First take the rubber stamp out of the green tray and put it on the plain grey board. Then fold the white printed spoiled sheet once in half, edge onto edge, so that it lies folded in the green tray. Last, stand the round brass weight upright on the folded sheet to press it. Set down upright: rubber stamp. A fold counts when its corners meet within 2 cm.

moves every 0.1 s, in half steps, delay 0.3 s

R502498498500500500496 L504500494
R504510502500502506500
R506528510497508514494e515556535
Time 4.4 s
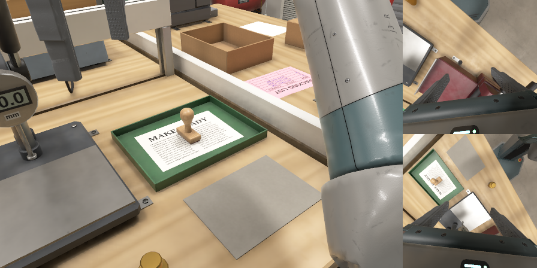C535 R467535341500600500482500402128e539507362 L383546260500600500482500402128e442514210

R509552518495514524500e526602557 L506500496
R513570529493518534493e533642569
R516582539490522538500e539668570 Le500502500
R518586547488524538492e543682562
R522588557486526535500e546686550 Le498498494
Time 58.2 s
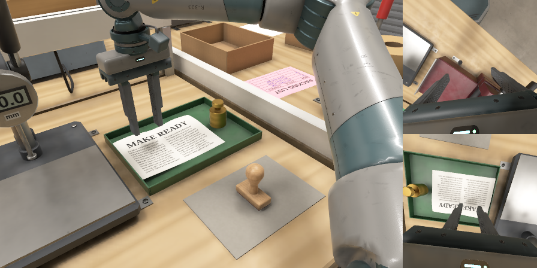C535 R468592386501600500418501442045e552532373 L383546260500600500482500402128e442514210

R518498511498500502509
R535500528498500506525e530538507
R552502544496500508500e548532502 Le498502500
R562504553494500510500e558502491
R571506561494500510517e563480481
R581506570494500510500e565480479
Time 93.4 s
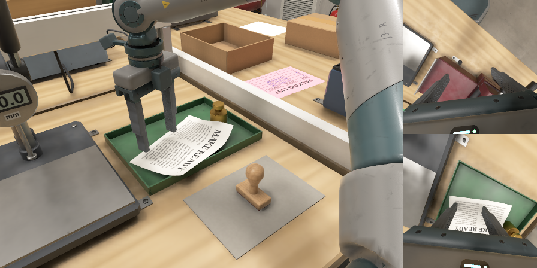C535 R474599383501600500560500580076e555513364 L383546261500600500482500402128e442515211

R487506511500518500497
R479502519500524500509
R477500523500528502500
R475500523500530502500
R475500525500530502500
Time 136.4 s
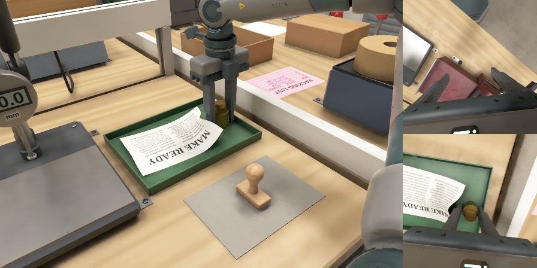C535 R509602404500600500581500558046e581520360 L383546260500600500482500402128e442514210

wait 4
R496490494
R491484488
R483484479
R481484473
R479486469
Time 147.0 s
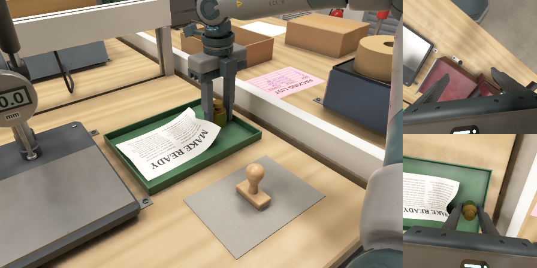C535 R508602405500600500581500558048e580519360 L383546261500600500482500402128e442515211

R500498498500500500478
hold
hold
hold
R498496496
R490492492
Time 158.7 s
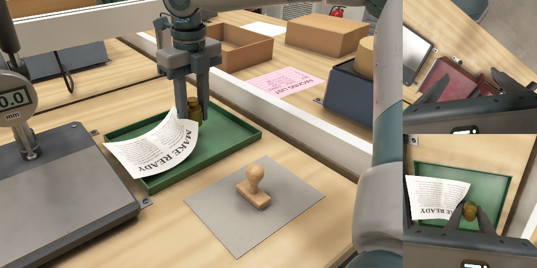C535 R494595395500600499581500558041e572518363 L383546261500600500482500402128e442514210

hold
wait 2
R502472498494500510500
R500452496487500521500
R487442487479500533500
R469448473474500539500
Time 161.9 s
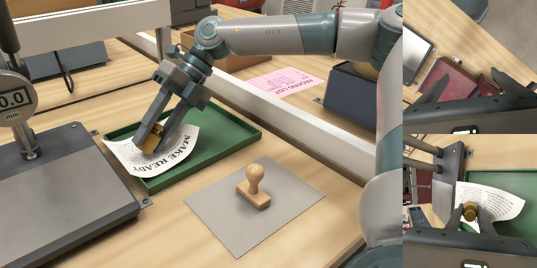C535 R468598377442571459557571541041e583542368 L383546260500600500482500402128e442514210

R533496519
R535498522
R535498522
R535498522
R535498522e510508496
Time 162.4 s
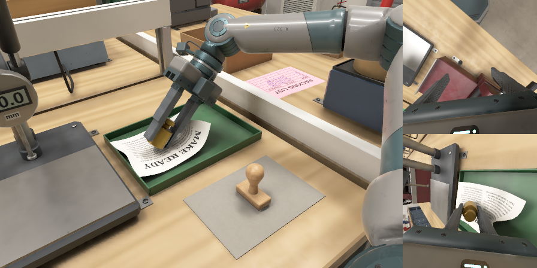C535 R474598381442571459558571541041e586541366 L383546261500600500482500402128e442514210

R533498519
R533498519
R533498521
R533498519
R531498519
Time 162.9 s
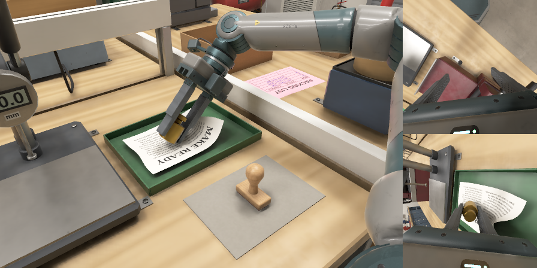C535 R480598386442570459557571541041e589542365 L383546260500600500482500402128e442514210

R523498513
hold
hold
hold
hold
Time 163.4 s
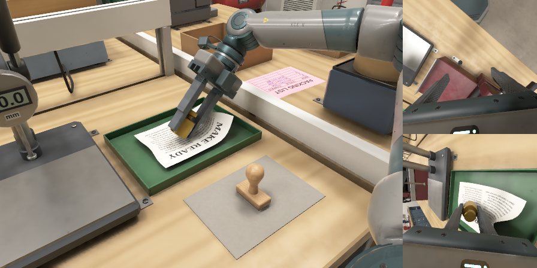C535 R486598390442570459557571541041e591542364 L383546260500600500482500402128e442514211

R496486494504500496500
R488476489506500490500
R479470483515500483500
R473472477519500473500
R469476473523500467500
R469478473526500465500
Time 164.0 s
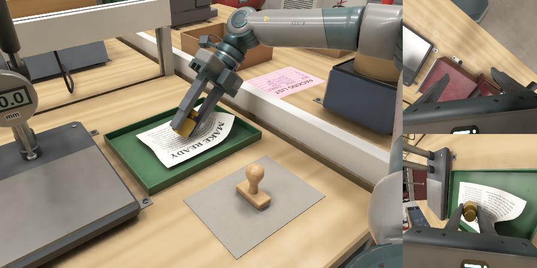C535 R486597390445573460560568542041e590540364 L383546261500600499482500402128e442514211

R467482473528500465500
R467484473528500465500
R465490470528500465500
R463494470528500463500e413476522
R461498468528500463500
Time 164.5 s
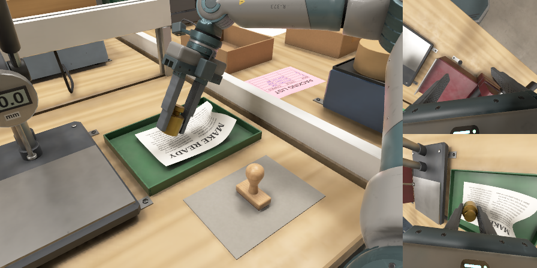C535 R480594386461588471571548551041e582532365 L383546261500600500482500402128e442514210

R461500468526500463500e397486524
R463502470526502465500e393474515 Le498500498
R465502472523500469500e398464506
R475500479517500479500e422466499
Le500502500
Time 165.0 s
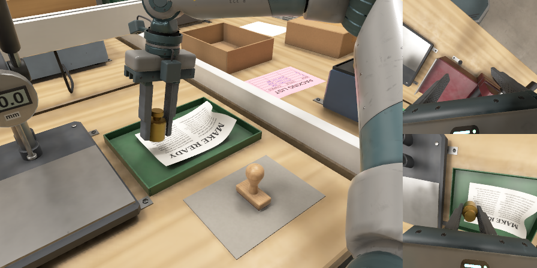C535 R473593380485598489580518557041e566525368 L383546261500600500482500402128e443515211

hold
hold
hold
hold
hold
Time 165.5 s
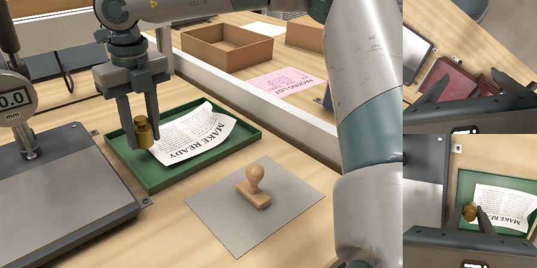C535 R468595377500600499582500558041e553520369 L383546261500600500482500402128e442514210

hold
R502504498
R502514496
R502524496
R500528496
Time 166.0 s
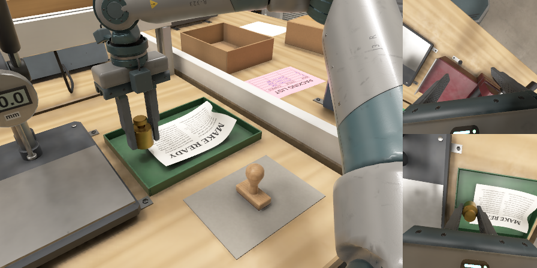C535 R468594377500600499581501558041e553520369 L383546261500600500482500402128e442514210

R502524496
R502518496
R502512498
R502508498
R502504498
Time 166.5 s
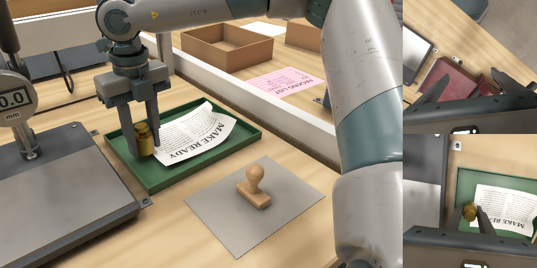C535 R468599377500600499581501558041e553522370 L383546261500600500482500402128e442514210

hold
hold
hold
hold
hold
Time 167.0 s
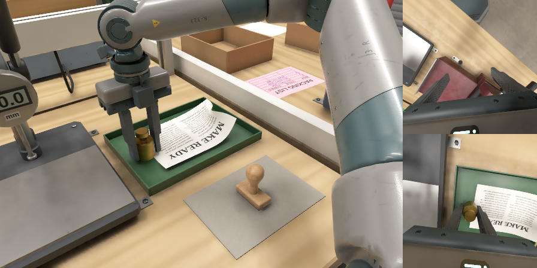C535 R468602377500600499581501558041e553523370 L383546261500600500482500402128e442514210

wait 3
R502498498500500500516
hold
hold
R502500498
R502496498
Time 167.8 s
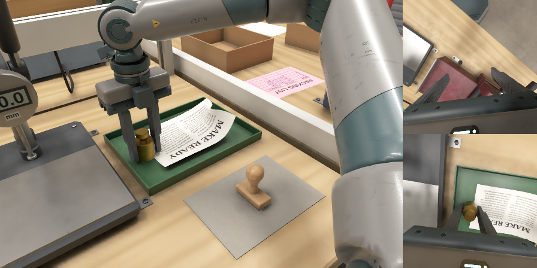C535 R468602377499600499581501558056e553524370 L383546261500600500482500402128e442514210

R502474498
R502446498502500500503
R504416498
R508398500500502500500
R516406507500510500500
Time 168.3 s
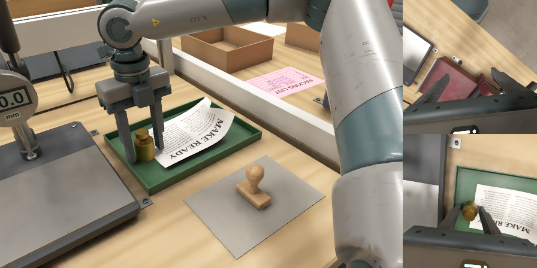C535 R468601377500600499581501558057e553523370 L383546261500600500482500402128e442514210

R525426513500520500500
R535452520500532500500
R541472526500542500500
R545484528500548498500
R545490530500552498500
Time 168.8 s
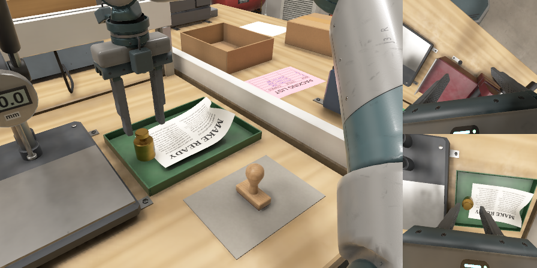C535 R470585378499600500585501553060e554516366 L383546260500600500482500402128e442514210

R547492530500554498500
R547492530500554500503
R549492530502554500500
R549494528502552500500
R549494528500552500500
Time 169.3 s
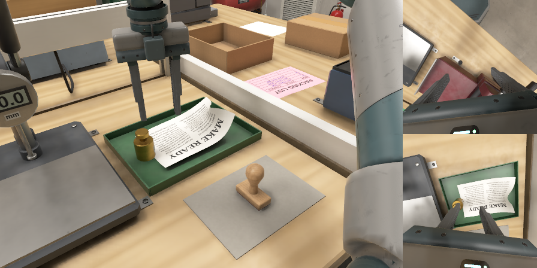C535 R478582384500600499597500523061e560513364 L383546261500600500482500402128e442514210

R547494530500552500500e522492489
R547494530500554500500e519492489 Le500502500
R547494530500554498500
R547492530500554498500
R547494530500552498500
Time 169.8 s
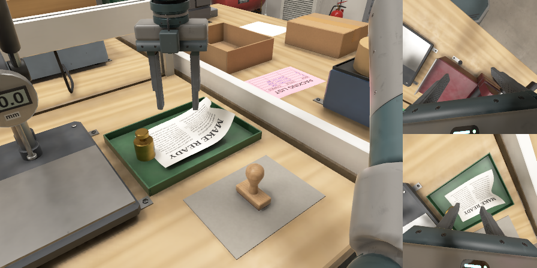C535 R487582390499600500599501488063e567511361 L383546261500600500482500402128e442514210

R547494530502552500500
R547494530502552500500
R547492528502554500500
R547494528500554500500
R547494530500554500500
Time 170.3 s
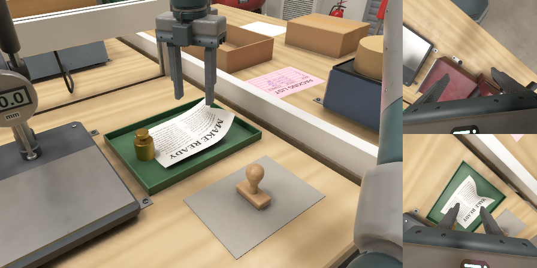C535 R496581397500600500589500454063e571508357 L383546261500600500482500402128e442514210

R549498530500552500500
R553506534500542498500
R556512536500532498500
R558524539500520500500
R556530536
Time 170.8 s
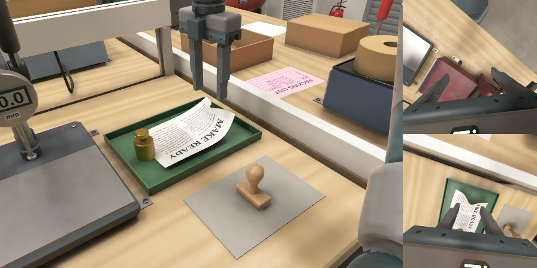C535 R504581403499600500567500426063e574505354 L383546261500600500482500402128e442514210

R543524526
R525514513
hold
hold
hold
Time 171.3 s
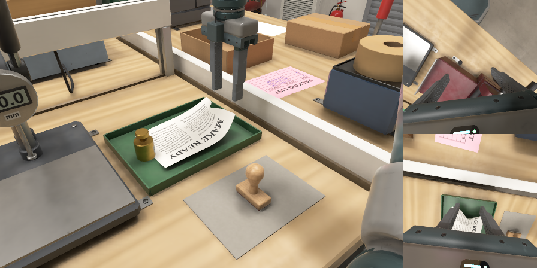C535 R514585410499600499558500418063e578507353 L383546261500600500482500402128e442514211

hold
R502508498
R500520496
R498532494e497518514
R496538494e497520514
R494538494e495520516 Le500502500
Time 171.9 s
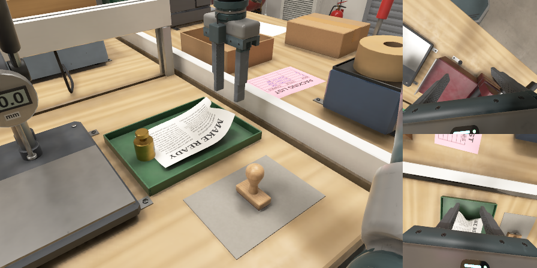C535 R515586410499600500558500418063e578507354 L383546260500600500482500402128e442514211

R492538492e493518514
R489536487e491514514 Le498498496
R485532485e489512514
R477524481e485508511
R473514477e484504509 Le500498498
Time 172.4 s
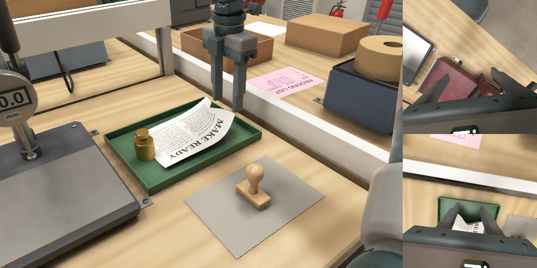C535 R514593410500600500558500418063e578510355 L383546261500600500482500402128e442515211

R469506475e482502509
R471502475e482502509
R473500477 Le498500498
R477498481 Le498500498
R481496483
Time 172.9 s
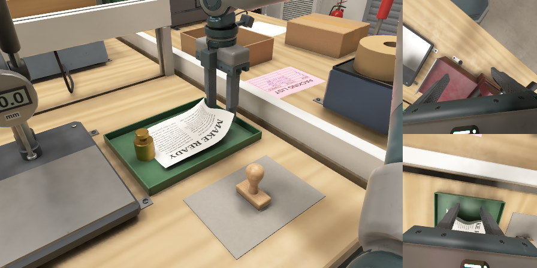C535 R509598406500600500558500418063e576510357 L383546261500600499482500402128e442515211

R483492483
R485488485
R487486487
R490488490
hold
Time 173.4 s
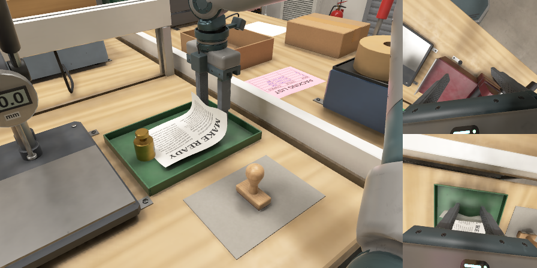C535 R505598403500600500558500418063e574510357 L383546260500600500482500402128e442514210

hold
R500496496
hold
hold
hold
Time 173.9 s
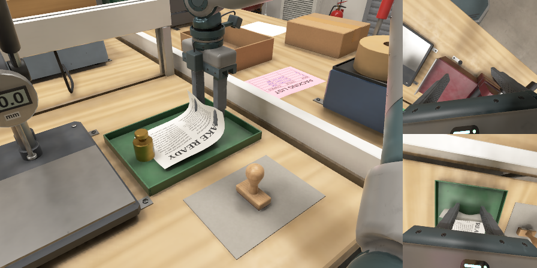C535 R503597402500600500558500418063e573509357 L383546261500600500482500402128e442514210

R496492494
R492488492
R489482487
R487480487
R485480485
R485482485
R483482485
R483482485
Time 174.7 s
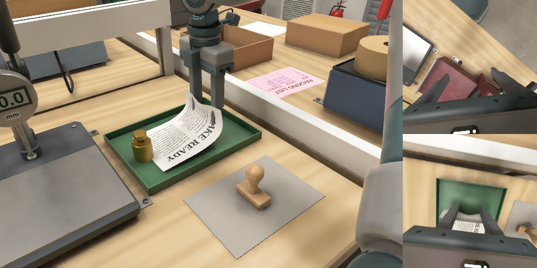C535 R501594400500600500558500418063e572508357 L383546260500600500482500402128e442514210

R483484485
R481486483
R481490483
R481492481
R481492481
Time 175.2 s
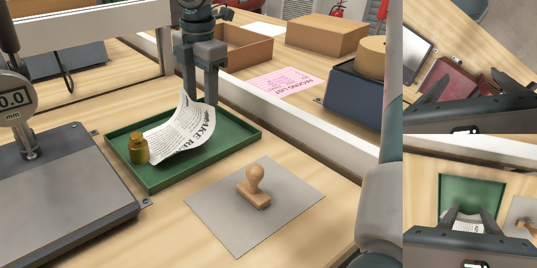C535 R498592398500600500558500418063e571506356 L383546261500600500482500402128e442514210

R483494483
R487494487
R492496492
hold
hold
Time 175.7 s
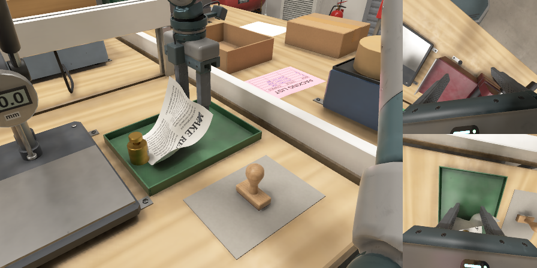C535 R494590395500600500558500418063e568505356 L383546260500600500482500402128e442514210

hold
hold
hold
R500498496509500488500
R498498496515500479500
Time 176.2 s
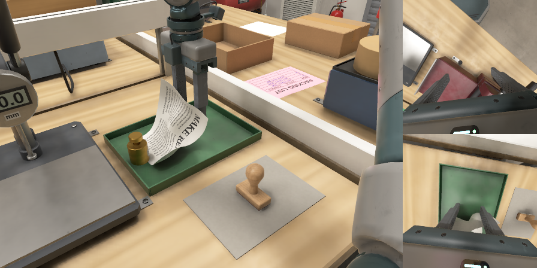C535 R493590394499600500558500418063e568505356 L383546261500600500482500402128e442514210

R496498494521500471500
R494498494523500469500
R494498494521500471500 L504500494
R494498494519500475500e424472489
R492498494517500477500
R492498492517500479500
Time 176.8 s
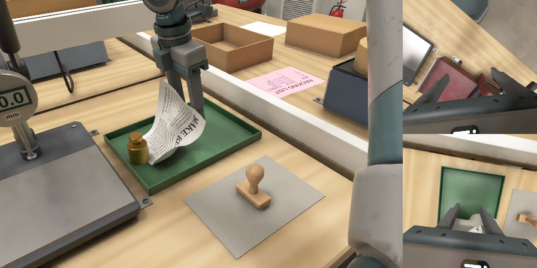C535 R492590394512599509558500418063e559499354 L383546260500600500482500402128e442514210

R490498492515498479500e436492497
R492496492515500479500e446504506
R494496494e463512512 Le498500498
R498498496506500492500e478510509
Le498496494
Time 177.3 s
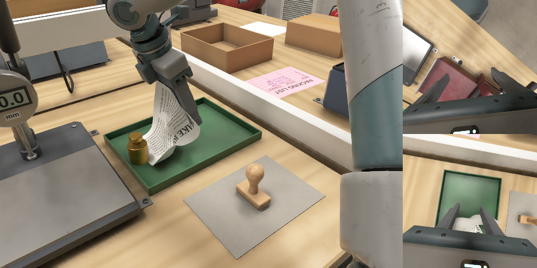C535 R490590393528594520558500418063e545493351 L383546261500600500482500402128e442514211

hold
hold
hold
hold
R512498505498500502500
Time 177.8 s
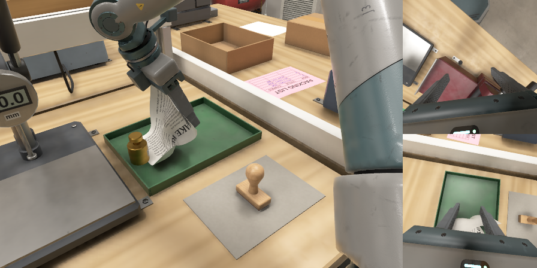C535 R489590393534591525558500419063e541494352 L383546261500600500482500402128e442514210

R522498511498500504500
R533498517496500506500
R539500520496500508500
R541502522
R541502524
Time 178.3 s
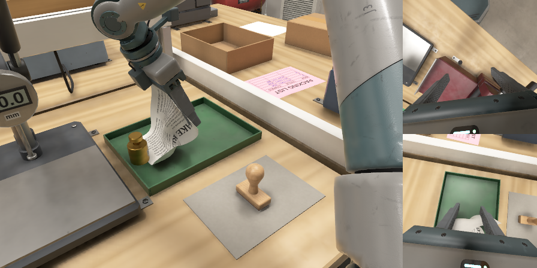C535 R490590393534591524558500419063e543495353 L383546260500600500482500402128e442514210

R543504526500500498500
R543504528502500496500
R545504528
R545502528504500496500
R545500528504500494500
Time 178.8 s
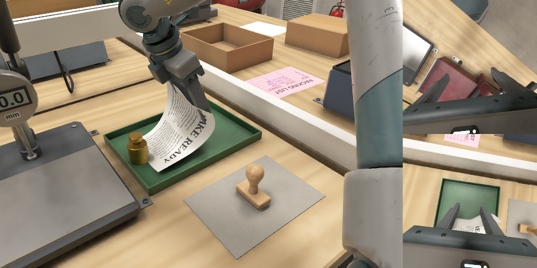C535 R498591398530593522558500419063e551497354 L383546260500600500482500402128e442514210

R545500528506500494500
R541500526504500494500
R537500524504500494500
R527498515
hold
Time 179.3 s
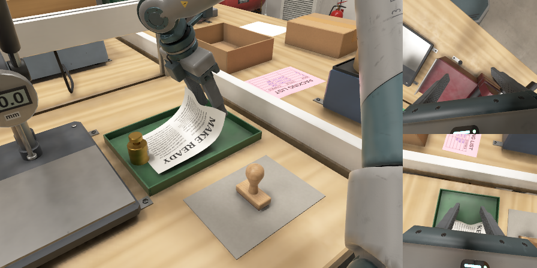C535 R507592404533591524558500419063e556498354 L383546260500600500482500402128e442514210

hold
hold
hold
hold
hold
